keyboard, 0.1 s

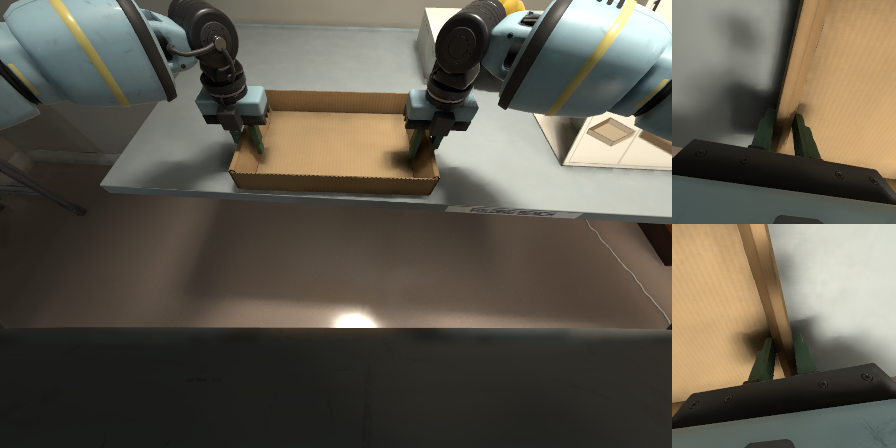R 181 364 386, -1 100 1, 100 1 -4, 25. L -183 365 402, 1 100 1, 100 -1 -4, 25. Base. Head 0 60. Camera 389, 0 87 50, 100 0 0

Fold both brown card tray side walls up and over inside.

R> d3 f1 x10 L> a2 f1 w1 x10
